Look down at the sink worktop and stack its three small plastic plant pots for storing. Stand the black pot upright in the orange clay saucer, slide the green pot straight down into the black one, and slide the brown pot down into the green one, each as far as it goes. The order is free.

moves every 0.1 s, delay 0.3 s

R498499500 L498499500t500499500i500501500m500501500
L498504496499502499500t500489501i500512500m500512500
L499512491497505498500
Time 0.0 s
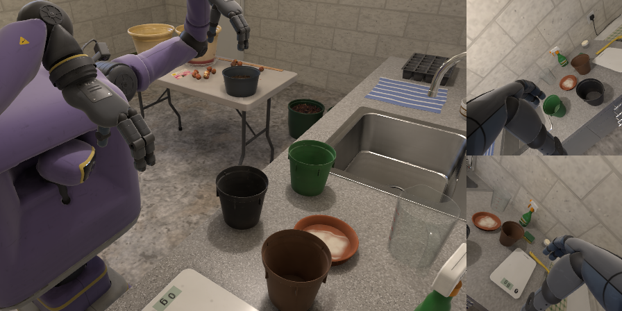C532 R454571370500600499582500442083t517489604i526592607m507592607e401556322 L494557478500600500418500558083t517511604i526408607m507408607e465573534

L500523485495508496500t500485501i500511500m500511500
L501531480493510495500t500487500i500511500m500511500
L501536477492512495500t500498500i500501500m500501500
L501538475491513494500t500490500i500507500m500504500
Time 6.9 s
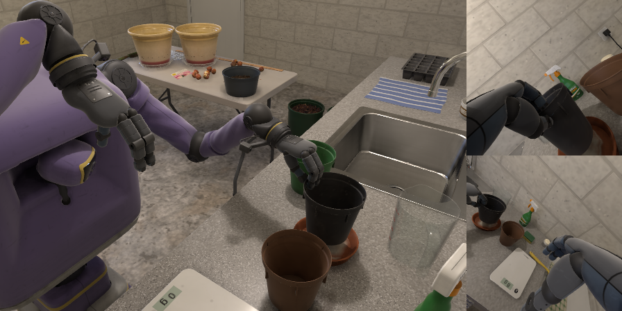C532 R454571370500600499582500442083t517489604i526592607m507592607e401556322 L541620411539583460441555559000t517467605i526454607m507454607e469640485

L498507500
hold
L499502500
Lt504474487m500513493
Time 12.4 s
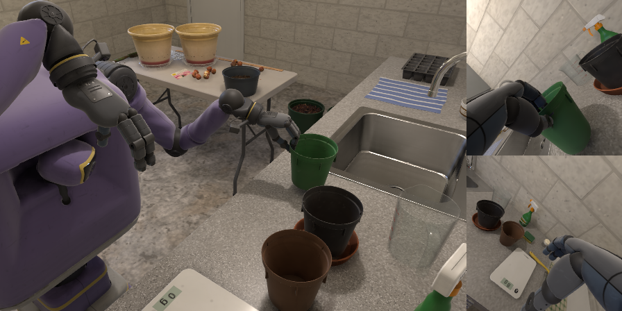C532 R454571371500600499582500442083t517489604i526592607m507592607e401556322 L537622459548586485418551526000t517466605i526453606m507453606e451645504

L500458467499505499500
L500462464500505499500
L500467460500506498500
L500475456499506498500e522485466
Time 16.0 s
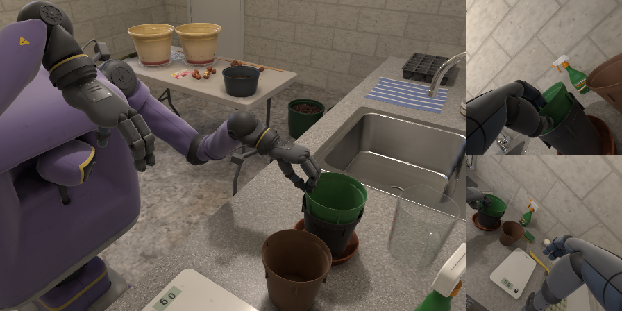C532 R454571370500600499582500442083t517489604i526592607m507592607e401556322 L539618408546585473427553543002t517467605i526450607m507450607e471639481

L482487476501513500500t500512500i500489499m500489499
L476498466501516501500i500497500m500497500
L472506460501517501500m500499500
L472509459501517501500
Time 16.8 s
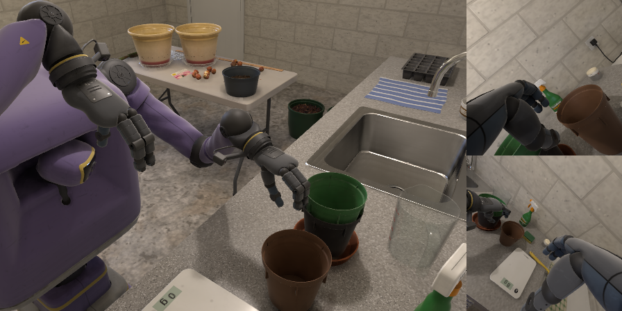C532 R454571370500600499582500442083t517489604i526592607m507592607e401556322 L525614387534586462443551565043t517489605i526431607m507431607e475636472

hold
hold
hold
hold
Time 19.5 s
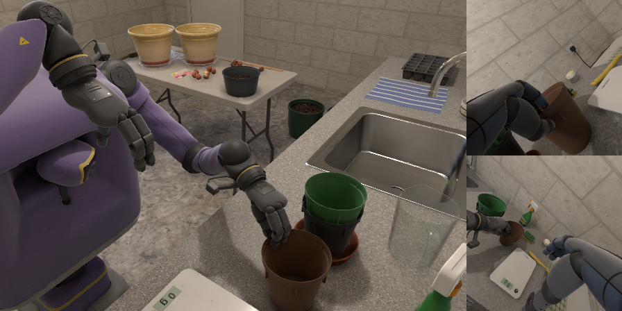C532 R454571370500600499582500442083t517489604i526592607m507592607e401556322 L520629379528587459451550572004t517472606i526453607m507453607e469641472

Lt504470484i500520486m500511493
L499498500500500500500t503472485i500519487m500511494
L499496500t503472486i500520488m500512494
L499487500500499500500
L498477500499497500500
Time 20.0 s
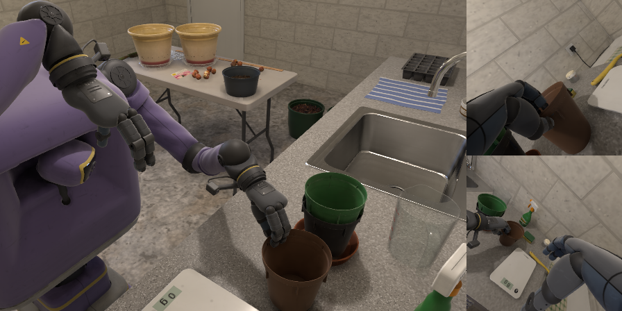C532 R454571370500600499582500442083t517489604i526592607m507592607e401556322 L520630379528587459451550572000t517468605i526454606m507454606e469641472

L498463500499496499500
L498453500499495499500
L499447501499494499500
L500446502499494499500
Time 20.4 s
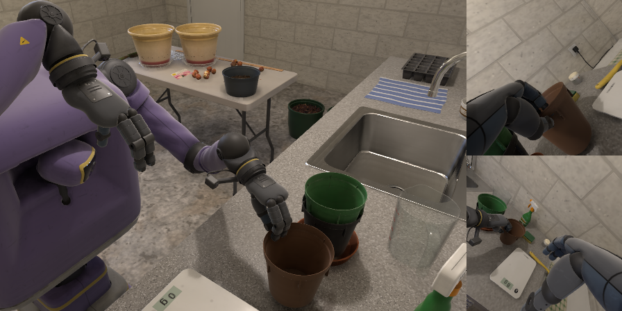C532 R454571370500600499582500442083t517489604i526592607m507592607e401556322 L520624379529587459449550570000t517469605i526454606m507454606e471640470

L502446506499494499500
L504447509499493499500
L509450516499492498500
L514456523499492498500
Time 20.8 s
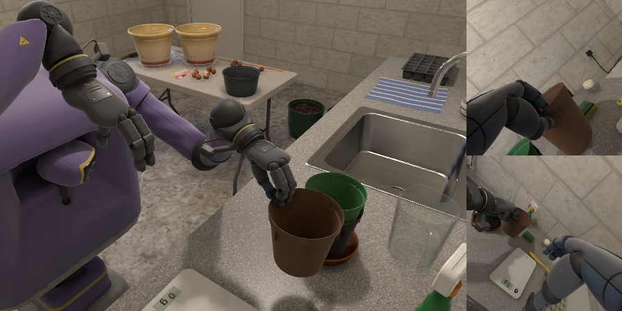C532 R454571370500600499582500442083t517489604i526592607m507592607e401556322 L521599380534586461443551564000t517469605i526454606m507454606e480628461

L520469532499492499500
L525482539499493499500
L527494541499493499500
L526500539499494498500
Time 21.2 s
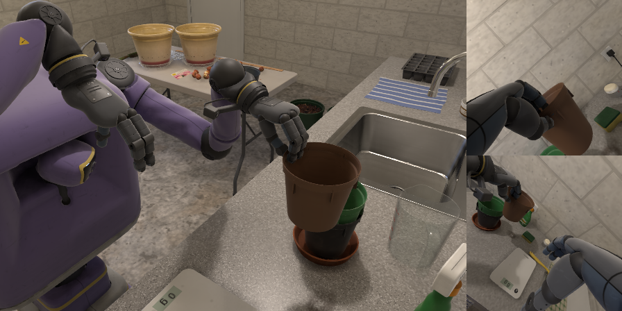C532 R454571370500600499582500442083t517489604i526592607m507592607e401556322 L526582388539585464438553557000t517469605i526454606m507454606e485619458

L520502531499495499500
L513501522499496499500
L506500511
hold
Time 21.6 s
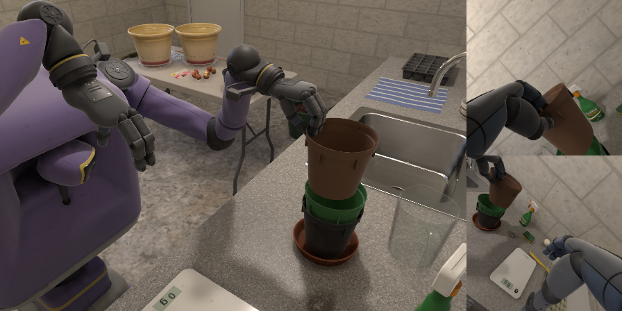C532 R454571371500600499582500442083t517489604i526592607m507592607e401556322 L539580406544584467433555550000t517469605i526454606m507454607e487618470

hold
hold
hold
hold
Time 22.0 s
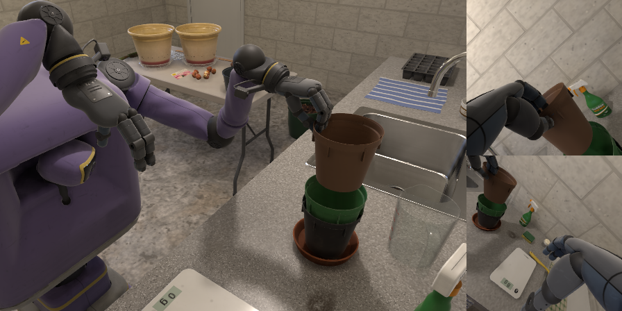C532 R454571370500600499582500442083t517489604i526592607m507592607e401556322 L541581409545583468432555548000t517469605i526454607m507454607e487619472

L497497499
hold
hold
hold
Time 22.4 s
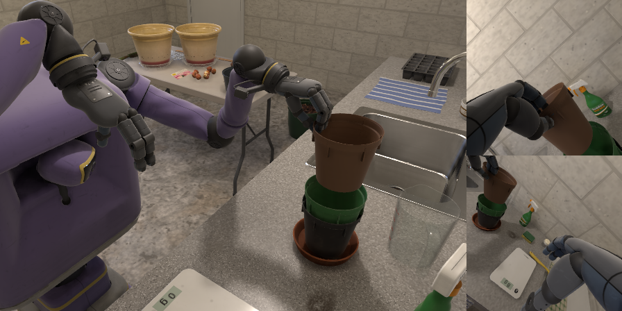C532 R454571371500600499582500442083t517489604i526592607m507592607e401556322 L541581409545583468432555548000t517469605i526454607m507454607e487619472

L498509500501500500500
L498520500501500501500
L498530500i500521486
L498536500500500500500
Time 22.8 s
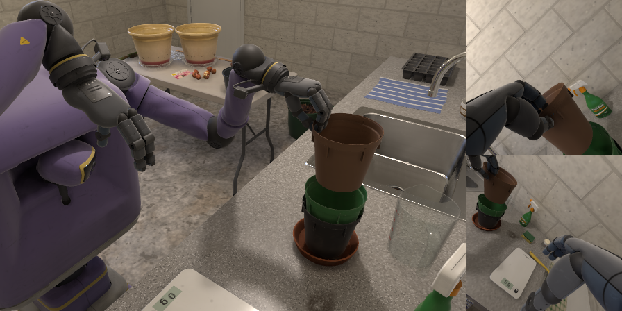C532 R454571371500600499582500442083t517489604i526592607m507592607e401556322 L540582409545584468432555549000t517469605i526454607m507454607e486620472

L498536500
L498530500
L498523500
L498518500
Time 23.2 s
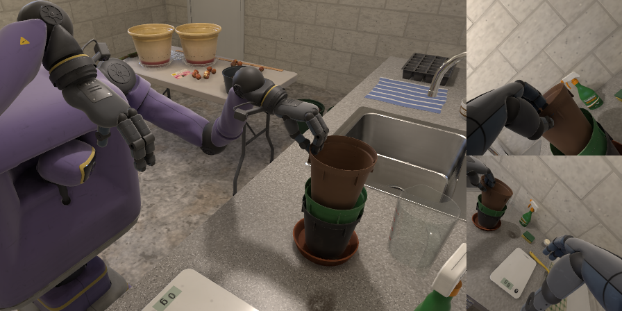C532 R454571371500600499582500442083t517489604i526592607m507592607e401556322 L540596409544584469431554549000t517469605i526454606m507454607e482626476

L498515500
L498512500
L498506500
hold
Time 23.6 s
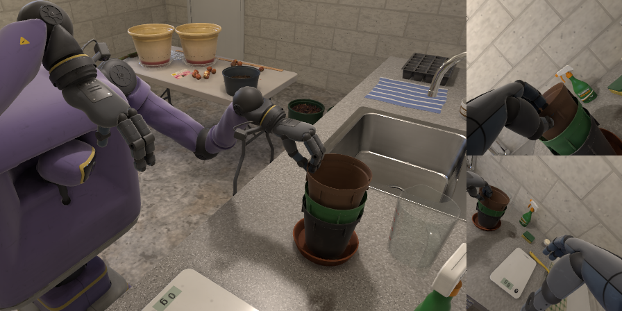C532 R454571371500600499582500442083t517489604i526592607m507592607e401556322 L540606409544584469431554549000t517469605i526454607m507454607e477633479

hold
Lt502473487m500513493
Lt502479491i500516490m500510495
Lt500493498i500506498m500503499
L499500499t500501500i500499500m500499500
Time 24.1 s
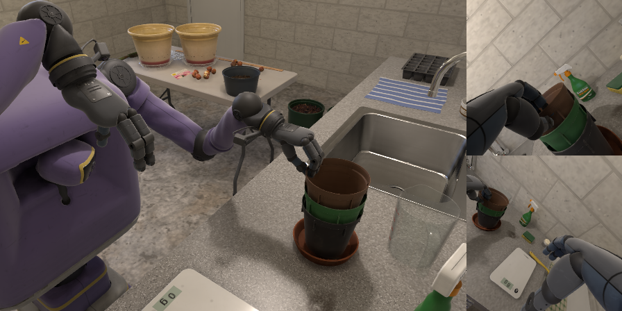C532 R454571371500600499582500442083t517489604i526592607m507592607e401556322 L540608409544584468432554549000t517468605i526454607m507454607e475635480

L499498499t500503500i500497500m500497500
L499496500t500505499i500495499m500495499
L499486500t500517500i500482499m500482499
L498475503t500529500i500476500m500472499
L496469516501500501500t500534500i500469501m500467500
L495468531t500525499i500472500m500474500
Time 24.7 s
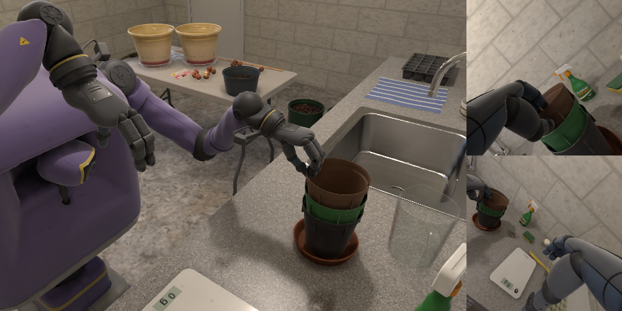C532 R454571370500600499582500442083t517489604i526592607m507592607e401556322 L540608409544584469431554549006t517472605i526450607m507450607e475635480

L494473542501500501500t500514498m500482499
L493478546501500501500
L493481546501500502500
L494484544
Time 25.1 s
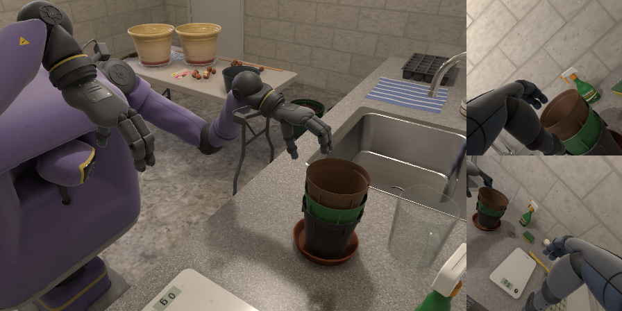C532 R454571370500600499582500442083t517489604i526592607m507592607e401556322 L539595418543585469431553549079t517508605i526413607m507413607e480627485

L495487535501500501500
L495490525
L497494513
hold
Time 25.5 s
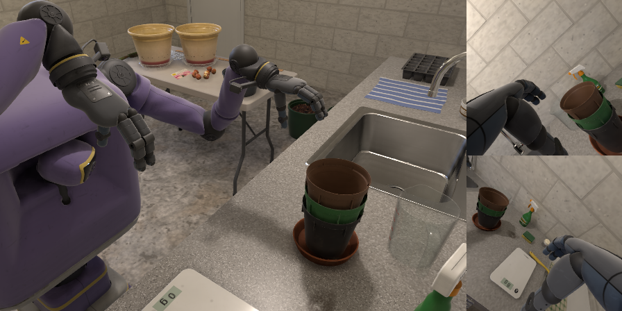C532 R454571371500600499582500442083t517489604i526592607m507592607e401556322 L537589435541586470430551550083t517511604i526408607m507408607e480624494

hold
hold
L498498500
hold
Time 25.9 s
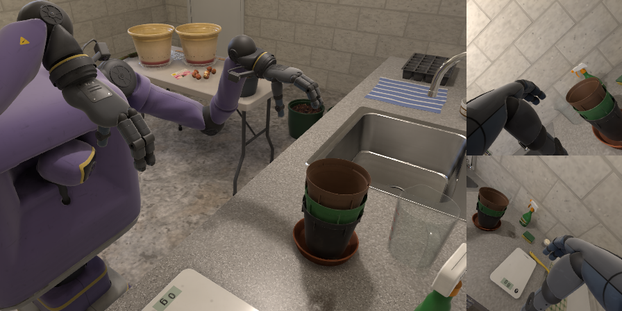C532 R454571371500600499582500442083t517489604i526592607m507592607e401556322 L537587442541587471430550550083t517511604i526408607m507408607e479623498

hold
hold
hold
hold
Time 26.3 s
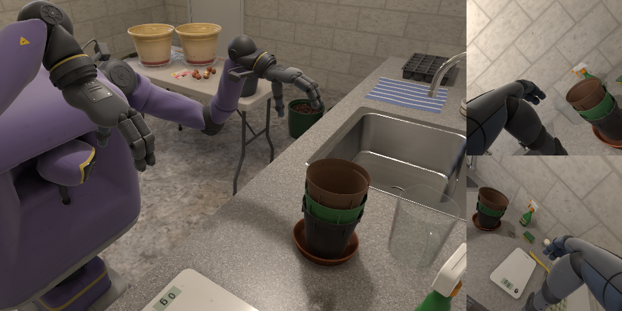C532 R454571371500600499582500442083t517489604i526592607m507592607e401556322 L536587442541587471429550550083t517511604i526408607m507408607e479623498

hold
hold
hold
hold
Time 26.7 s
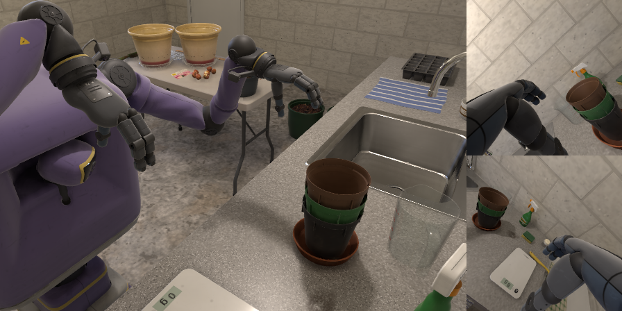C532 R454571371500600499582500442083t517489604i526592607m507592607e401556322 L536587442541587471429550550083t517511604i526408607m507408607e479623498

done
